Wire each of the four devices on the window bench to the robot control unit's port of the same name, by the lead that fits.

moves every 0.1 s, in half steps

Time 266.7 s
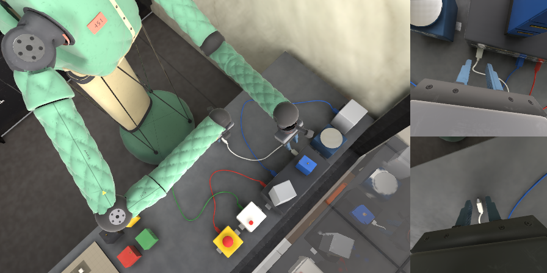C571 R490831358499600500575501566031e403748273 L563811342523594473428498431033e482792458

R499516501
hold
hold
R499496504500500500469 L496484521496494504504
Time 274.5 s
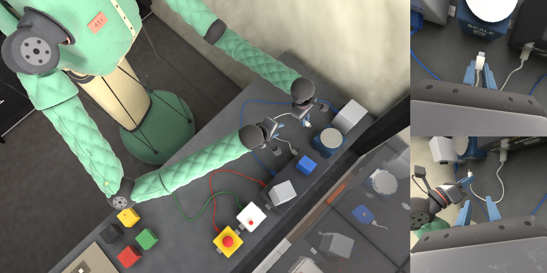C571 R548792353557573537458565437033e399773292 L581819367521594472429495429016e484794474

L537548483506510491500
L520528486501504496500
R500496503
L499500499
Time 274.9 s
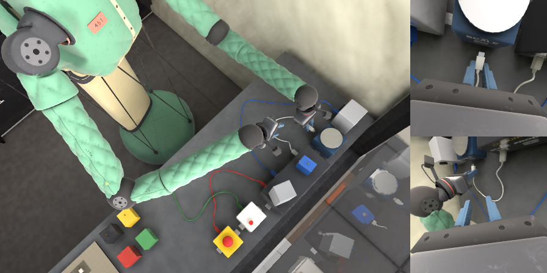C571 R549792353557574537458564436033e399773292 L585825365523594473427498431016e487791471

hold
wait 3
R500498503
hold
L499496501
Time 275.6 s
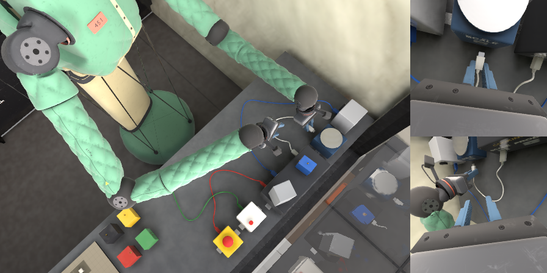C571 R549792353557574537458564436033e400773292 L585825364523593473427498431016e487791471

R497498503
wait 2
L506498503
L514498503501500501500
L514496500
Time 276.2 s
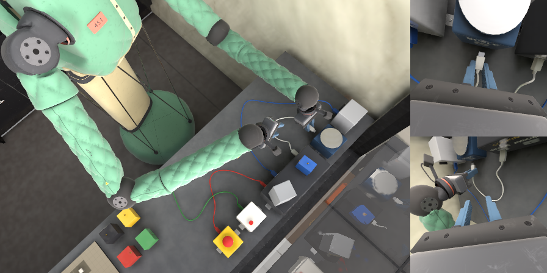C571 R548792353557574537458564436033e399773292 L587825364523594473427498431016e488791470

L511496497
hold
hold
L499498501
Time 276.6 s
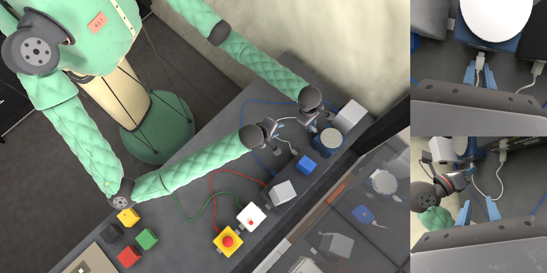C571 R549792353557574537458564436033e399773292 L588825364522594474427498431016e489790469

hold
hold
L501496501
L504496499
L507496493
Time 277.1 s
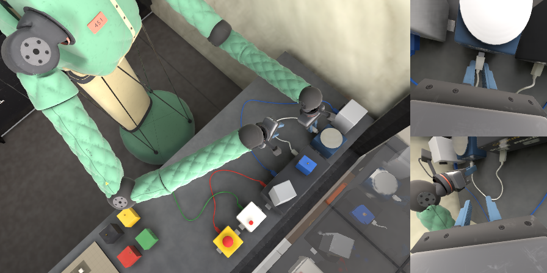C571 R549792353557574537458564436033e399773292 L589825363522594474427498431016e489789469

L510496490
L507496493
hold
hold
L504496499499500499500
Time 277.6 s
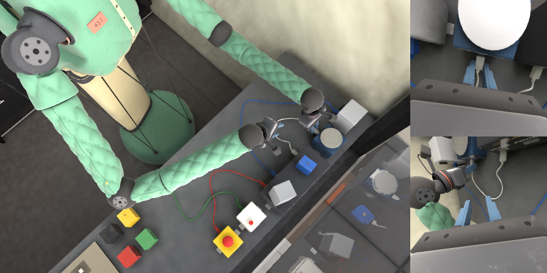C571 R548792354557574537458564436033e399773292 L590825362522594474427498431016e490788467

L507496496
L508496494
hold
L504496496
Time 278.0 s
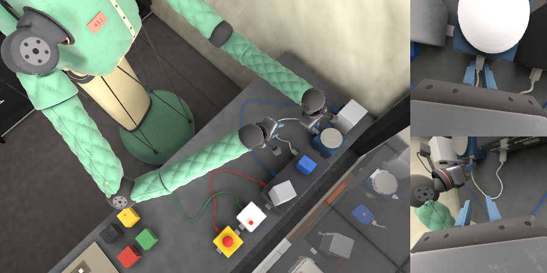C571 R548792354557574537458564436033e400773292 L591825361522594474427498431016e491787466

hold
hold
hold
L499494501
L496494504
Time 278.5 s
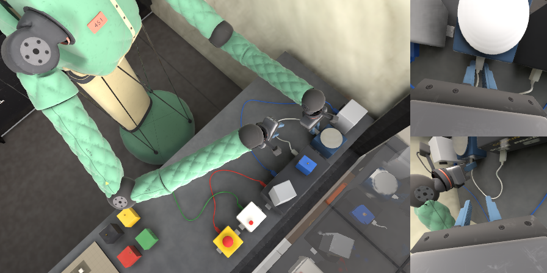C571 R549792353557574537458564436033e400773292 L591825361522594474427498431016e491787466

L494494506
hold
hold
L497494503
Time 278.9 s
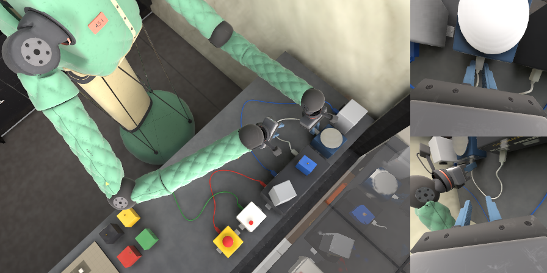C571 R549792353557574537458564436033e399773292 L591825361523594474427498431016e491788466

hold
hold
hold
R475500497497488503503 L496494504500500500517
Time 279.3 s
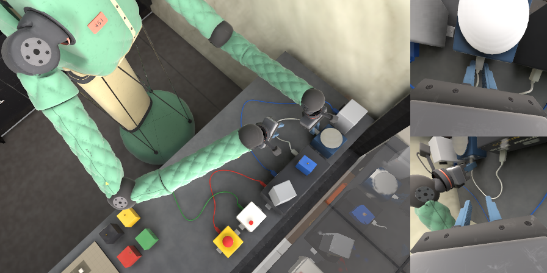C571 R548792354556574537458564436033e399773292 L591825361523594474427498431016e491788466

R448502494492474506500
R419506485486462506500
R404508484482454504495 L497494503
R397512480482450504500 L494482509
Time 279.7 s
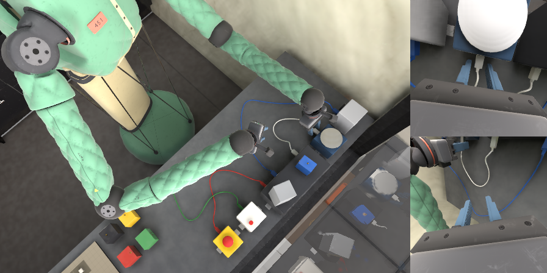C571 R531794350543580543476555420031e392767283 L590824361523594474427498431033e491788466

R397514480480446503500 L489464514
R398518479482446502500 L486450517
R398518481480448500500 L486442517
R397522480480446497500 L489446514
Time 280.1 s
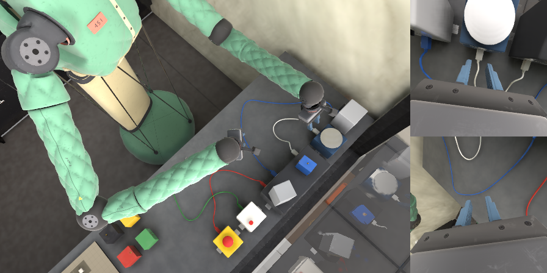C571 R510798346526586544508543410031e380760274 L588814364523594474427498431033e491788469

R399522480480446495500 L490460513
R401524478480448495500 L494478509
R402526477482448493500
R404530478483448492500
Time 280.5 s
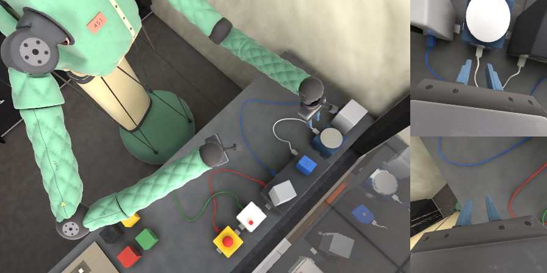C571 R489804340515591539544530415031e368753267 L587811365523594474427498431033e491788471

R405532480484448490500
R406532481486448489500 L500496503
R406532481489448486500
R406536481488448483500
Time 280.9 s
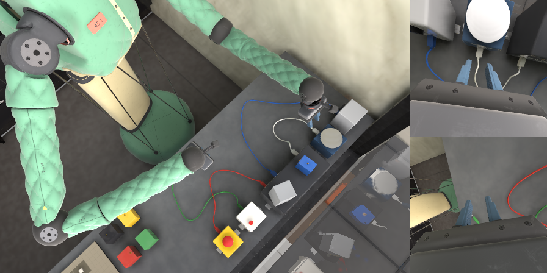C571 R470812336510593535574516435031e353746262 L587811365523594474427498431033e491788470

R411538483490450485500e440464484
R415536481491452483500
R422534482493454485500
R438528487496464487500
